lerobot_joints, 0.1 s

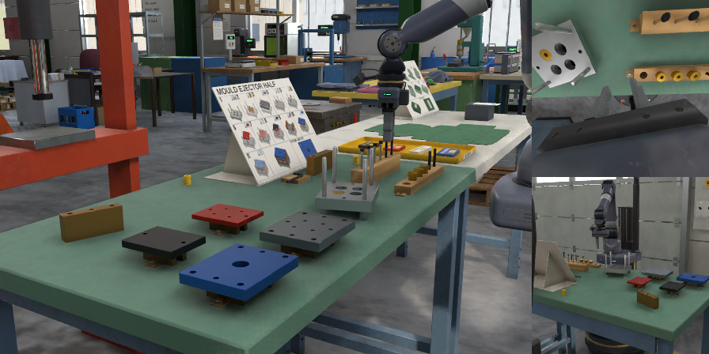R joints -22 21 97 1 61 8, 418 147 1008, 0 1 -100, 23 -97 -1, 37. Torso joints 513. Base. Camera -66 1542 1252, 50 -83 -23, -86 -51 -1
{"j1.pos": -21.9, "j2.pos": 21.4, "j3.pos": 97.1, "j4.pos": 0.7, "j5.pos": 61.4, "j6.pos": 8.3, "grip.pos": 34, "t1.pos": 513.4, "forward.pos": 0.0, "left.pos": 0.0, "turn_left.pos": 0.0}

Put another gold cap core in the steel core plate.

{"j1.pos": -16.1, "j2.pos": 19.0, "j3.pos": 103.0, "j4.pos": 0.1, "j5.pos": 57.9, "j6.pos": 8.3, "grip.pos": 34, "t1.pos": 513.4, "forward.pos": 0.0, "left.pos": -0.1, "turn_left.pos": 0.0}
